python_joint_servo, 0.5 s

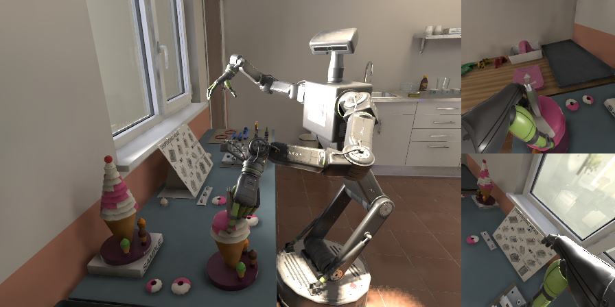R joints 94 73 -60 101 91 -84 27, 474 -346 415, -1 18 -98, 100 10 1, 96, tips 15 -26 115, 21 119 116, 4 120 117, -13 120 113, -28 116 93. L joints 55 52 -47 81 27 -84 107, 613 463 193, 42 -9 -90, -18 -98 1, 65, tips 15 7 124, 15 -100 125, 7 -45 63, -10 -43 55, -22 -42 51. Torso joints 450. Base. Camera 732 1131 648, -18 -92 -35, -98 21 -4
right.servo_j([1.638, 1.268, -1.055, 1.767, 1.584, -1.468, 0.478])
right.gripper.move(0.096)
right.move_thumb(0.015, -0.026, 0.115)
right.move_index(0.021, 0.119, 0.116)
right.move_middle(0.004, 0.120, 0.117)
right.move_ring(-0.013, 0.120, 0.113)
right.move_little(-0.028, 0.116, 0.093)
left.servo_j([0.964, 0.904, -0.821, 1.422, 0.471, -1.461, 1.865])
left.gripper.move(0.065)
left.move_thumb(0.015, 0.007, 0.124)
left.move_index(0.015, -0.100, 0.125)
left.move_middle(0.007, -0.045, 0.063)
left.move_ring(-0.010, -0.043, 0.055)
left.move_little(-0.022, -0.042, 0.051)
torso.move(0.450)
base.move(0.000, 0.000, 0.000)

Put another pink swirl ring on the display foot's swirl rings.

right.move_little(-0.028, 0.116, 0.094)
left.servo_j([0.960, 0.906, -0.821, 1.424, 0.471, -1.460, 1.867])
left.gripper.move(0.074)
left.move_thumb(0.015, 0.014, 0.123)
left.move_index(0.015, -0.107, 0.124)
left.move_middle(0.007, -0.044, 0.068)
left.move_ring(-0.010, -0.041, 0.059)
left.move_little(-0.022, -0.041, 0.054)
